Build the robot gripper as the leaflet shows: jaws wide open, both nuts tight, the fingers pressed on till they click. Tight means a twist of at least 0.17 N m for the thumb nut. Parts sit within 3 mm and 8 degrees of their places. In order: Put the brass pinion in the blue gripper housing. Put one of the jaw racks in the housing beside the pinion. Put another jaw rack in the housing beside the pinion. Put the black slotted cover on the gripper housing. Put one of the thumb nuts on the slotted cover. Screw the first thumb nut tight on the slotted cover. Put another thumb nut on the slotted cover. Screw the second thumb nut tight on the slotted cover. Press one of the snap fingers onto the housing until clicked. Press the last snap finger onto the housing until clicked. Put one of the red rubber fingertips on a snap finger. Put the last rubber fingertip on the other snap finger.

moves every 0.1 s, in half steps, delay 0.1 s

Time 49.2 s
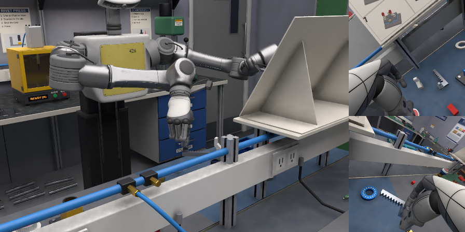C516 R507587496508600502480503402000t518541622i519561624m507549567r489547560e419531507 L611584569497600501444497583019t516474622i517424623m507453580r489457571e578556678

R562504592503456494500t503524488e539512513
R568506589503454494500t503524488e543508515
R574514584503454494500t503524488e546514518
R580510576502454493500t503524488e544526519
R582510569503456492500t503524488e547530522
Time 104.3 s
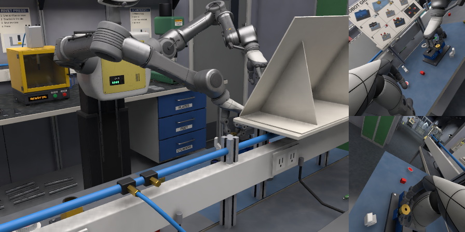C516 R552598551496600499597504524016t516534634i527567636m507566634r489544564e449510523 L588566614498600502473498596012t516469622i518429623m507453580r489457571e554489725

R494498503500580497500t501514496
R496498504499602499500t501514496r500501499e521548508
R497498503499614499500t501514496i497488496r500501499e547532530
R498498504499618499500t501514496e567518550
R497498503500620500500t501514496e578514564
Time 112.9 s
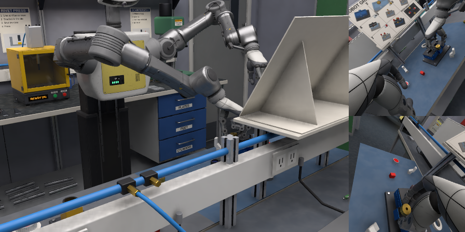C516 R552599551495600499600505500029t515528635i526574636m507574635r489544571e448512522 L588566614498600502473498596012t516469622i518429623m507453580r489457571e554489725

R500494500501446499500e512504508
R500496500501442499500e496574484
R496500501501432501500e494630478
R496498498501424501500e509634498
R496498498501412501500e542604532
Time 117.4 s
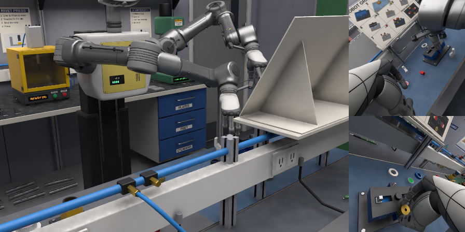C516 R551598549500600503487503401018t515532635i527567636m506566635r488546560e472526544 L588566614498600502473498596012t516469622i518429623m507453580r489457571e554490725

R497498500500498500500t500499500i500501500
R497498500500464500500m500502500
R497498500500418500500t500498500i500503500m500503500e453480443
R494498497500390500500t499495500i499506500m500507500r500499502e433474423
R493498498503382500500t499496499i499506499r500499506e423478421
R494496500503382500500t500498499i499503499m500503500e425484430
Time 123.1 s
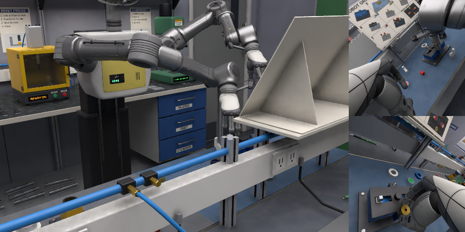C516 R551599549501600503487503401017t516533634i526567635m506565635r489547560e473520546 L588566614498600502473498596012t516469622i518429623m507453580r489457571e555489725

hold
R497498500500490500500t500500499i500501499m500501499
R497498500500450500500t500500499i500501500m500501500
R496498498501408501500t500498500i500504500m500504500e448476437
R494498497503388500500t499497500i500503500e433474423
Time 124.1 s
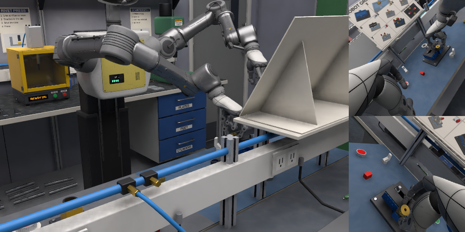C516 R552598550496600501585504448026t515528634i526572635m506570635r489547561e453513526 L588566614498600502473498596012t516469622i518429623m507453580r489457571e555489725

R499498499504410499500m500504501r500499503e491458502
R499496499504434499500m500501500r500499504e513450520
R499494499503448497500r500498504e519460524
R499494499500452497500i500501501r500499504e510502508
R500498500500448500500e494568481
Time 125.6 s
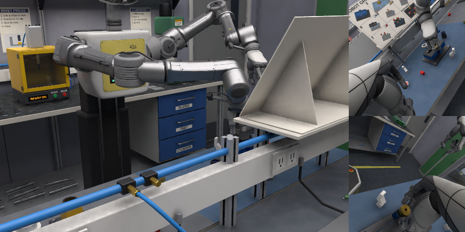C516 R551599552499600497534503594029t515529634i526574636m507573635r489543571e461534532 L588566614498600502473498596012t516469622i518429623m507453580r489457571e555489725

Ri500497499
Rt501504500i500494499m500496500
R496498501
Ri500496500m500496500
Rt500503500i500501500m500496500
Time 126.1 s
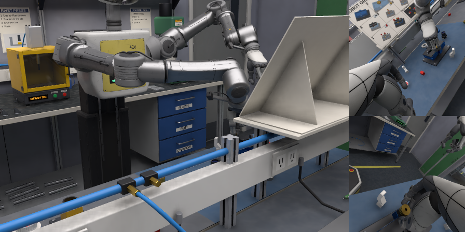C516 R551599552498600496534504594023t515531634i526569635m507570635r489543571e461534532 L588566614498600502473498596012t516469622i518429623m507453580r489457571e555489725

Rt500503500m500496500
Rt500499500i500499500m500501500
R496500501500508500500t500504499i499496500m500498499r500500499
R497498500499546499500t501509497i499493499m500496498r500500497
R497498497499586499500t501512497m500495498e432470437
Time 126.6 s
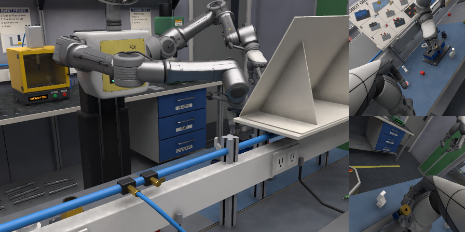C516 R551599552498600496539504592020t516533634i526569636m507568635r489543571e460534532 L588566614498600502473498596012t516469622i518429623m507453580r489457571e555489725

R494496500500594497500t500509498m500497499r500500497e439438445
R493496501500584497500t500509498i499494498m500497499r500500497e462422470
R496496501500576497500t500511497i498492497m500496498r500500497e485412492
R497498503500570497500t500511497r500500497e498412507
R496498501500564497500t501512496i498491497m499494498r500501497e504434513
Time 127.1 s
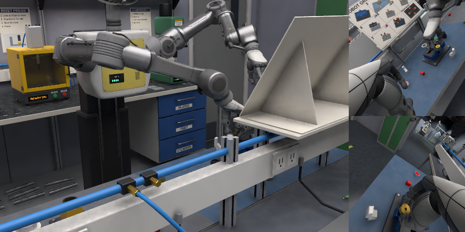C516 R552599551495600498591505540017t516534634i526569635m507567634r489543566e449518522 L588566614498600502473498596012t516469622i518429623m507453580r489457571e555489725

R494496503501560499500t501513496i499492498m499495499r500501497e500480503
R494498503501562499500t501513496r500501497e492524491
R496498501500582497500t500512496e498550491
R496498501500602497500t500512496r500501498e521550508
R497498503500616497500t500512497i498491498e545536529
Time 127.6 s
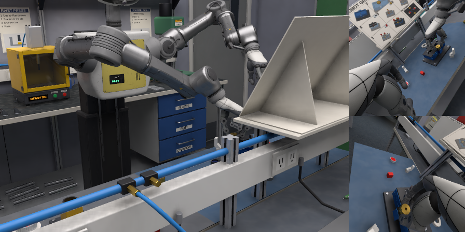C516 R552599550496600501598504478017t516535634i526569635m506566635r489545562e448514522 L588566614498600502473498596012t516469622i518429623m507453580r489457571e555489725

R499498501499618499500t500512497r500501499e568522551
R499498501497618500500t500513497r500501499e580518567
R499498501499618501500t500514496i499493498m500497499e581520577
R499498501499620501500t501515496e584528586
R497498503497614503500t501515496e578534588
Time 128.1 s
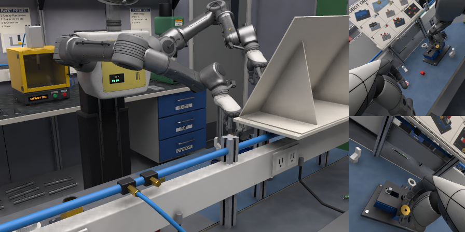C516 R552599549500600504531504405017t516533634i526566635m506565634r489546560e462520533 L588567614498600502473498596012t516469622i518429623m507453580r489457571e555489725

R497498503498576504500t501515495e552522566
R496500501498534504500t501516495i499495498
Rt500515495
Rt500515495
Rt500512497i499496499
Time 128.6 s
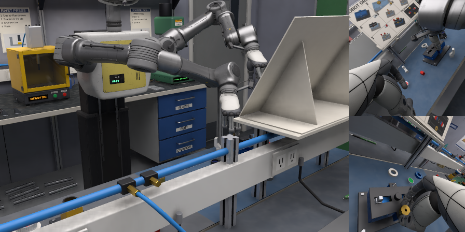C516 R551599549501600503486503401017t516533634i526566635m506565635r489546560e472524545 L588566614498600502473498596012t516469622i518429623m507453580r489457571e555489725

R497498500t500505499i499498500m500499500
R497496500t500499500i500501500m500501500
hold
R496498501500494500500i500501500m500501500
R496498501500458500500t500500499i500502500m500502500
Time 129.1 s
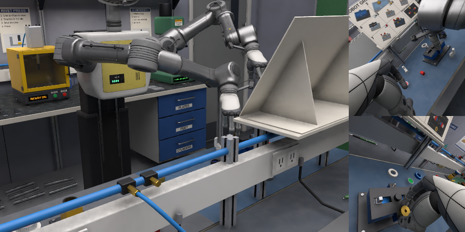C516 R551598549500600503487503401020t515530634i526567635m506566635r489546560e472524545 L588566614498600502473498596012t516469622i518429623m507453580r489457571e555489725

R494498500501414501500t500499500i500503500m500503500
R493498498501388501500t499496500i500504500m500505500e433474423
R493498498503382500500m500503500e424478423
R494498500503382500500t500498500i500503500m500503500r500499504e427484432
R496500501503382500500r500497506e429490440
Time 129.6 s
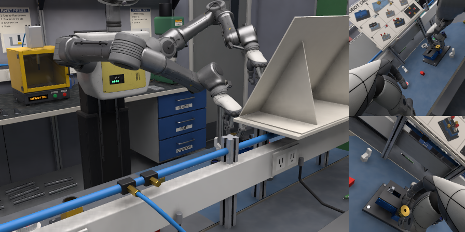C516 R552598549497600502562503422028t515527634i526571635m506571635r489546560e460519531 L588566614498600502473498596012t516469622i518429623m507453580r489457571e555489725

R496498501503382500500t500501500m501502500r500497507e438486453
R494502500504384499500r500499506e459474473
R497498497504404499500m501503501e485456495
R499496499503430497500r500500503e511442517
R499494499503444497500r500500502e523442528
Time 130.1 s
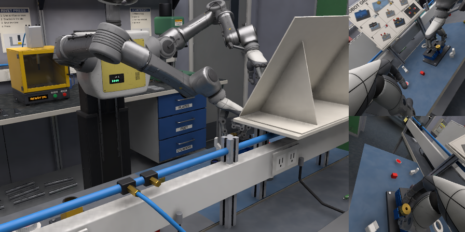C516 R552599551495600499600505505029t515528634i526573635m507573635r489544569e448512522 L588566614498600502473498596012t516469622i518429623m507453580r489457571e555489725

R500494497501448499500e515482516
R501494499501446499500r500500501e498554489
R498498504501438501500e491618476
R494498500501430501500e498638486 Le507512502
R494500497501420501500e525618515
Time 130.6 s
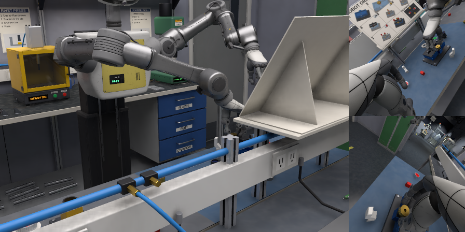C516 R552598551497600498585504553029t515528634i526573635m507573635r489543571e449516522 L588566614498600502473498596012t516469622i518429623m507453580r489457571e555489725

R497500500499404501500
R497498506500404503500
R495498507501438501500i499500500
R496498504501476501500
hold
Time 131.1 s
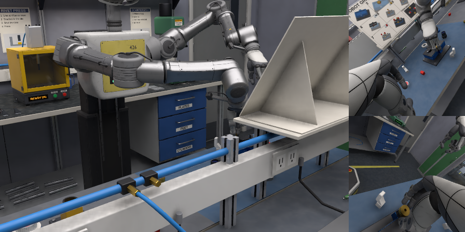C516 R551599552499600497534503594029t515528634i526573635m507573635r489543571e460534531 L589567614498600502473498596012t516469622i518429623m507453580r489457571e555489725

hold
R496500498t500502500i500498500m500498500
Rt501505500i500496500m500496500
Rm500496500
Rt501504500i500496500m500496500
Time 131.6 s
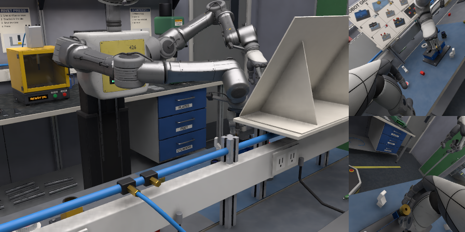C516 R551599552498600497534504594024t515531634i525571635m507571635r489543571e461535532 L588566614498600502473498596012t516469622i518429623m507453580r489457571e555489725

Rt501504500i500496500m500496500
Rt500499500i500501500m500495500
Rt500503499i500499499m500499499
R496498501500508500500t501508497i499496498m499497498r500500498
R496500498497548500500t501511497i499495499m499497498r500500497e459486461
R496498498497586500500t501508498r500500497e433466439
R493496501500594497500t500508498i500495499r500500497e440438446
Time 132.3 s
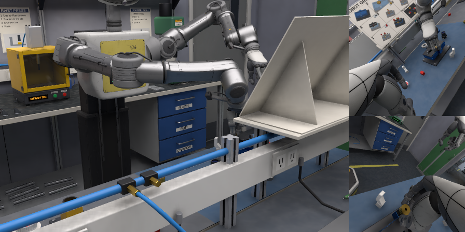C516 R552599551497600496546505589018t516534634i525569635m506567634r489544569e458533529 L588566614498600502473498596012t516469622i518429623m507453580r489457571e555489725

R494496503502584496500t500508498i499493498m500497499r500500497e462424470
R496498501500576497500t500511497i499492498m500496499r500500497e479418489
R497496503500570497500t500512497r500500497e497418506
R496496504500564497500t500512497i499492498r500501497e504436510
R496498504503560497500t500513496r500501497e499482501
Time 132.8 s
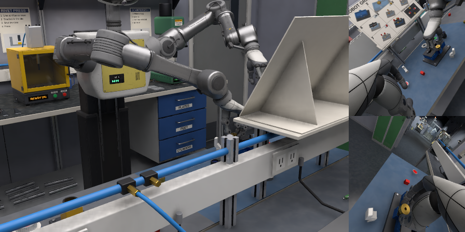C516 R552599551495600498594505535017t516534634i526569635m506566634r489544565e448514522 L588566614498600502473498596012t516469622i518429623m507453580r489457571e555489725

R496498504501562499500t500513496e493524493
R496500504500580497500t500513496m500496498r500501498e500550494
R497498503499602499500t500513496e522550509
R498498504499616499500t500512497i498492498r500501499e547536530
R500498503499618499500t500513496r500502499e568524551
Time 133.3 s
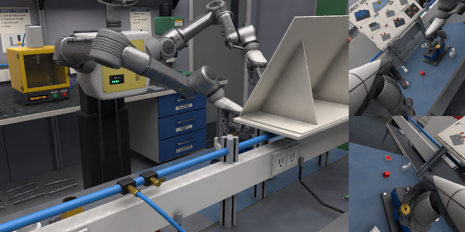C516 R552599550496600501595504469016t516535634i526569635m506566634r489545561e449517522 L588566614498600502473498596012t516469622i518429623m507453580r489457571e555489725

R500498503499620499500t500513496m500497499e579518566
R499498501499618501500t500514496e581520577
R499498501499618501500t500514496i499494498m501498500e583528584
R499498501497614503500t500515496e577532590
R499498501497578503500t500515495
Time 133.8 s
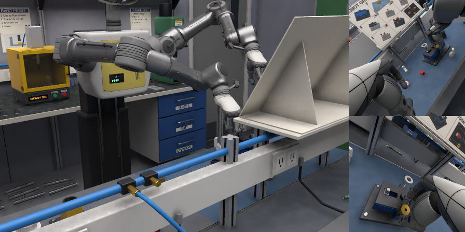C516 R551599549500600505521504402017t516533634i525567635m506565634r489547560e466523537 L588567614498600502473498596012t516469622i518429623m507453580r489457571e555489725

Rt500515496i499496499
Rt500515495m500497498
Rt500514496
Rt500512497m500497499
R497498500501502501500t500505499i500498500m500499500
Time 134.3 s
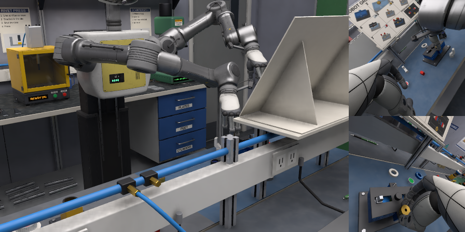C516 R551599549501600503487503401017t516533634i525567635m507566634r489547560e472525545 L588566614498600502473498596012t516469622i518429623m507453580r489457571e555489725

R497496500t500499500i500501500m500500501
Rm500501500
R494498500499494501500i500501500m500501500
R494498500499458501500t500500499i500502500m500502500
R496498498501416501500t500498500i500503500m500503500
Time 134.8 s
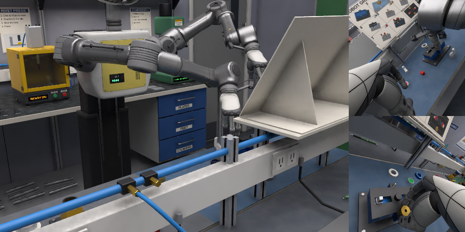C516 R551599549501600503488503401021t515531634i525568635m507568635r489547560e472525545 L588566614498600502473498596012t516469622i518429623m507453580r489457571e555489725

R493498498503390500500t499496500i500504500m500504500e433474423
R492498497503382500500i500502500e423476421
R494498500503380500500t500498500e421484428
R496498501503380500500i500501500m500502500r500498504e429490440
R496500501503382500500t500501500r500499505e438486453
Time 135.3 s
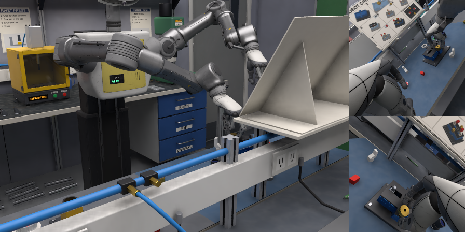C516 R552598549497600502570504429028t515527634i525572635m507572635r489547560e456519528 L588566614498600502473498596012t516469622i518429623m507453580r489457571e555489725

R496500498503384500500m500504501r500499505e459470473
R497500497504404499500r500499504e485458495
R499492499503428497500r500498503e508442515
R499494499503444497500r500498504
R500494497501448499500r500499503e519478518
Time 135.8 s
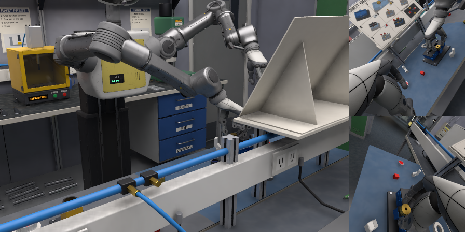C516 R552599551495600499599505511029t515528634i525573635m507574635r489545567e449510523 L588566614498600502473498596012t516469622i518429623m507453580r489457571e555489725

R500496500501444499500r500500503e500552492
R497498503501436501500r500500502e490616477
R494500500501428501500e501640489 Le507510499
R494498497501420501500e527622518
R497500500500404503500
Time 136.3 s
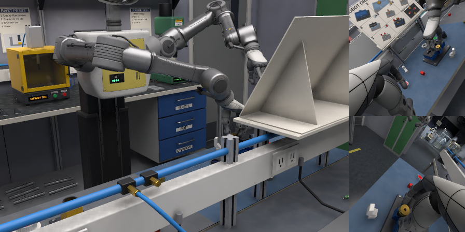C516 R552598551497600497580504560029t515528634i525573635m507574635r489544571e449523522 L588566614498600502473498596012t516469622i518429623m507453580r489457571e555489725

R498498504501406501500
R495498507501442501500
R494498503500480503500
hold
R493498498
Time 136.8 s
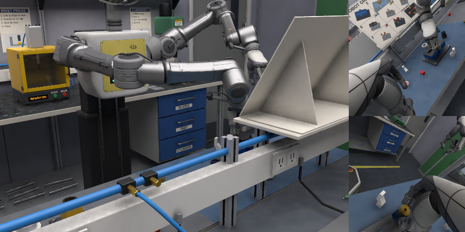C516 R551599552499600497534504594029t515528634i525573635m507574635r489544571e460535532 L589566614498600502473498596012t516469622i518429623m507453580r489457571e555488725

hold
Rt500501500m500499500
Rt501505500i500496500m500496500
R496500501m500495500
R496500501t501505500i500496500m500495500
